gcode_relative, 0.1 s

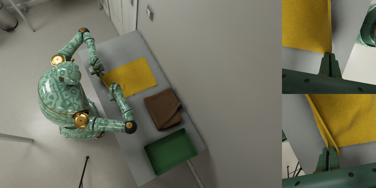R 402 -131 825, -6 -1 -100, 100 0 -6, 5. L 357 133 834, -5 -1 -100, -100 1 5, 3. Base. Camera 312 -571 2224, 20 26 -94, 89 -45 6

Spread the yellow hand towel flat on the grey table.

T1 G91 G1 X-4.2 Y-0.2 Z-4.1 A0.2 B1.7 C0.0 S4.1
T2 G91 G1 X-5.8 Y0.0 Z-5.9 A0.2 B1.6 C0.0 S0.6
